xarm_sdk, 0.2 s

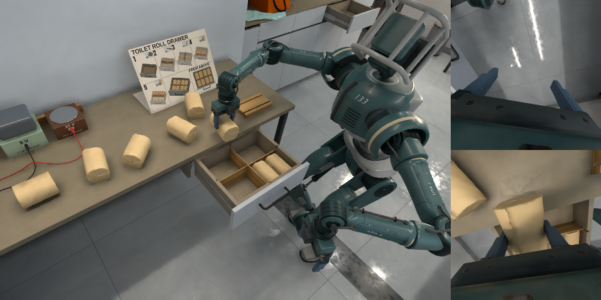R 566 -115 899, 0 1 -100, -90 -44 -1, 68. L 370 459 874, 0 0 -100, 0 100 0, 110. Base. Camera 742 817 1727, -14 -68 -72, -99 13 7
right.set_servo_cartesian([565.8, -114.8, 899.5, -179.6, 0.1, -63.7])
right.set_gripper_position(524)
left.set_servo_cartesian([369.7, 459.3, 874.4, 180.0, 0.0, -180.0])
left.set_gripper_position(850)
base.move(0.0, 0.0, 0.0)

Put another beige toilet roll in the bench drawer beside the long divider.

right.set_servo_cartesian([558.6, -72.9, 895.9, -176.5, 0.2, -62.8])
right.set_gripper_position(515)
left.set_servo_cartesian([369.6, 459.3, 874.4, 180.0, 0.0, -180.0])
base.move(-0.1, 0.2, 0.0)
